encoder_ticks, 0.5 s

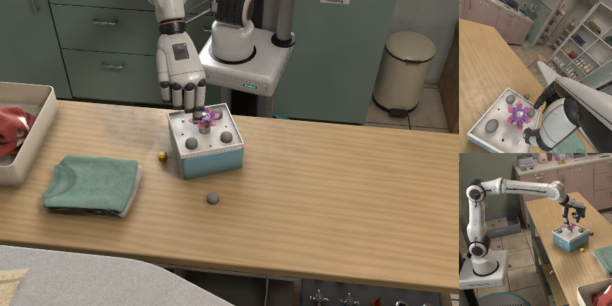R joints 1 5 96 12 59 -65, 639 82 173, 0 0 -100, 82 58 0, 34, tips 21 28 176, 22 105 178, 9 62 105, -14 57 94, -31 55 84. Torso joints 397. Camera 1607 500 1087, -66 -22 -72, -32 95 1
2064,2107,3140,2180,2724,1309,34,21,28,176,22,105,178,9,62,105,-14,57,94,-31,55,84,397

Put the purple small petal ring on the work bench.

2026,2078,3158,2158,2721,1359,34,21,28,177,22,105,178,9,61,105,-14,57,94,-30,55,84,397
